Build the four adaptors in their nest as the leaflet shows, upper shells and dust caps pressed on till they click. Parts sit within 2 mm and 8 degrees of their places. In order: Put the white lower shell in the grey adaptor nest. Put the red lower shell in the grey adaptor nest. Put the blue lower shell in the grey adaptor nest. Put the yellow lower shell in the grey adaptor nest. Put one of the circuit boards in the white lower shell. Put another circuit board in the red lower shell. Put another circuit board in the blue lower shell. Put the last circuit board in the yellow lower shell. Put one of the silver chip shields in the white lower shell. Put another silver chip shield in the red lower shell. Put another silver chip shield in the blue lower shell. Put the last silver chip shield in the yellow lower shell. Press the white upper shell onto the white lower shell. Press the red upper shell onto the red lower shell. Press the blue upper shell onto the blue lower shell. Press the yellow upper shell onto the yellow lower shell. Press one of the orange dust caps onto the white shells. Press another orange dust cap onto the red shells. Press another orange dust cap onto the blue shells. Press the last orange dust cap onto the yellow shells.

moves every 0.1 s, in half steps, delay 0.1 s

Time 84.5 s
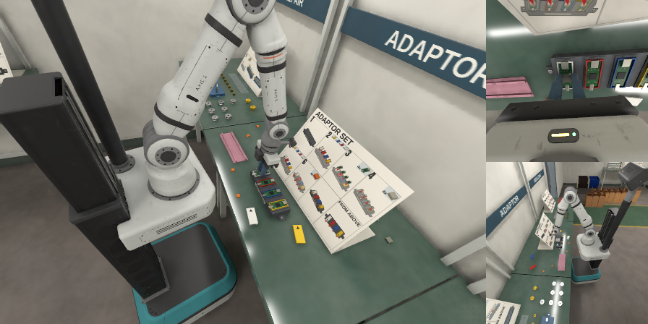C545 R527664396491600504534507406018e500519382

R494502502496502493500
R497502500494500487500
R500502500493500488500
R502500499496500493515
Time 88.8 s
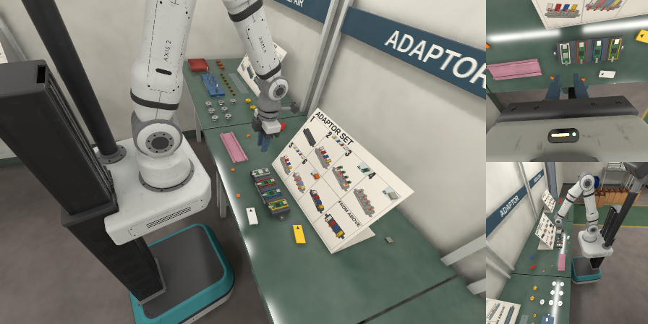C545 R522630393499600499533500406025e474495374

B454500500
B453500500
B455500499
B461500499
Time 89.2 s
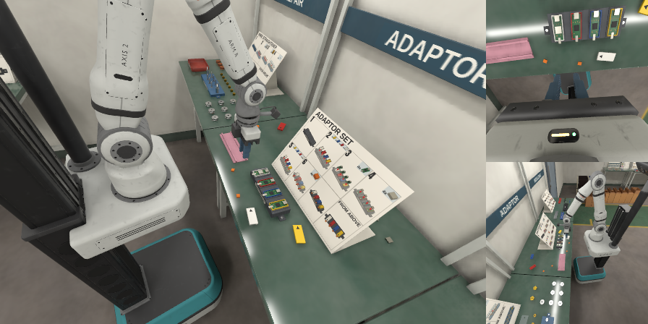C545 R505630383499600500533500406025e458495364

B471500499
B483500499
B493500497
B499500491
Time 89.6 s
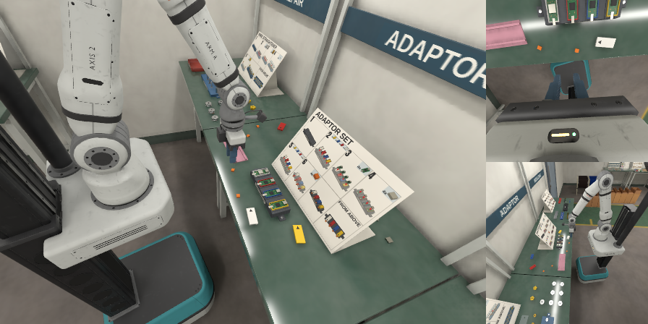C545 R496630378500600500533500406025e447495358

B500500482
B500500470
B501500457
R502500499 B501500445
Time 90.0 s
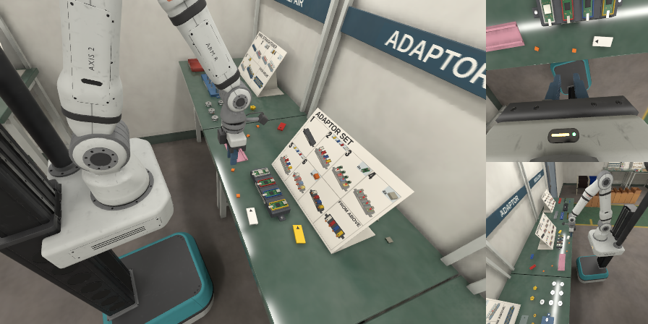C545 R498630374500600500529500404025e448495356

B500500433
B500499423
R499500498 B501498414
R503500497501502502500 B501498404
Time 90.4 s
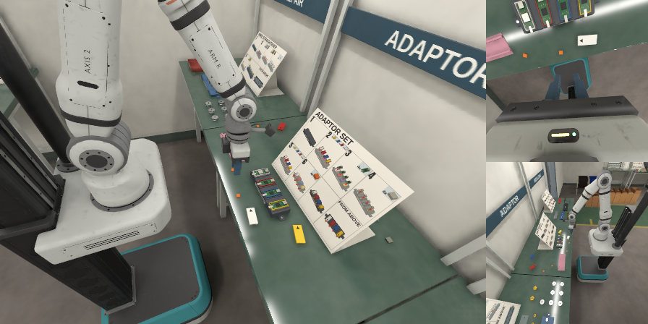C545 R501630363500600500517500401025e449495352

B499499395
R496498501 B499497389
B500494388
R503502495500500500500 B499495382
